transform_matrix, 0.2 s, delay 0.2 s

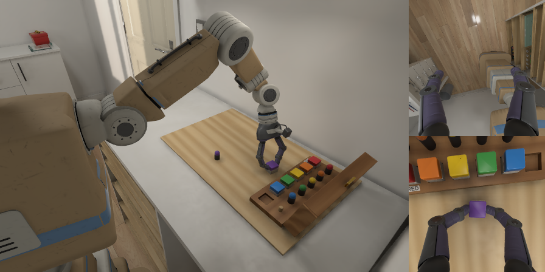R 9 -709 36, -35 -2 -94, -9 100 1, 24, tips 0 -19 144, 0 21 145. L 453 281 249, 0 0 -100, 0 -100 0, 126, tips 0 75 146, 0 -74 147. Base. Camera -452 -269 577, 75 -32 -58, -40 -92 -1
right matrix: -0.934 -0.089 -0.347 0.009 -0.086 0.996 -0.023 -0.709 0.348 0.008 -0.938 0.036; gripper: 0.024; thumb: 0.000 -0.019 0.144; index: 0.000 0.021 0.145
left matrix: 1.000 0.000 -0.003 0.453 0.000 -1.000 0.000 0.281 -0.003 0.000 -1.000 0.249; gripper: 0.126; thumb: 0.000 0.075 0.146; index: 0.000 -0.074 0.147
base: 0.000 0.000 0.000

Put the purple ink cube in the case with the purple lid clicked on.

right matrix: -0.937 -0.082 -0.339 0.009 -0.084 0.996 -0.011 -0.710 0.338 0.018 -0.941 0.050; gripper: 0.010; thumb: 0.000 0.008 0.131; index: 0.000 -0.021 0.122
left matrix: 1.000 0.000 -0.003 0.454 0.000 -1.000 0.001 0.278 -0.003 -0.001 -1.000 0.250
